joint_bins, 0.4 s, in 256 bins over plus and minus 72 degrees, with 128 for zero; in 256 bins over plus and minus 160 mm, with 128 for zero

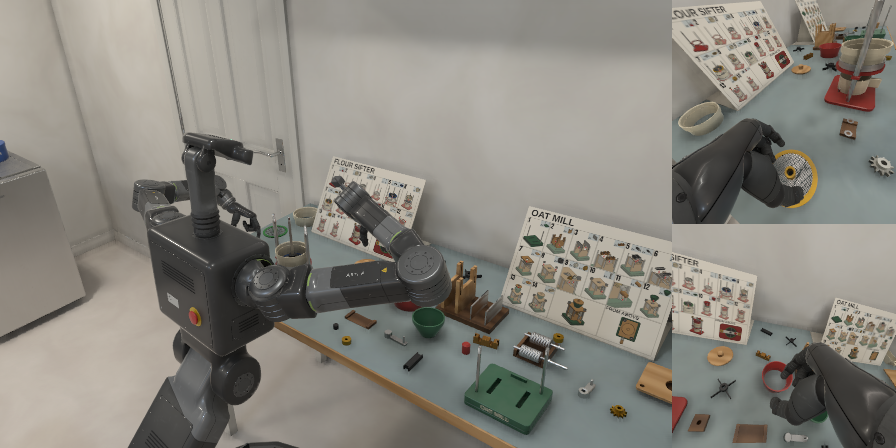R joints 117 60 -88 132 -104 80 -83, 417 -163 262, 9 33 -94, 97 -26 0, 18, tips 15 24 124, 15 70 126, 6 43 74, -10 40 66, -21 39 59. L joints 89 76 -103 66 143 -73 -55, 423 460 53, -31 -36 -88, -76 65 0, 44, tips 15 -6 125, 16 -86 125, 6 -44 75, -10 -40 66, -21 -39 60. Torso joints 259. Base. Camera -560 -1044 991, 61 64 -46, 70 -71 -6

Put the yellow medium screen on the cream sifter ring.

128 128 128 128 128 128 128 48 128 128 128 128 128 128 128 128 128 128 128 128 128 128 128 122 126 128 125 131 131 123 62 128 119 128 128 135 128 128 128 128 128 128 128 128 128 128 128 128 128 128
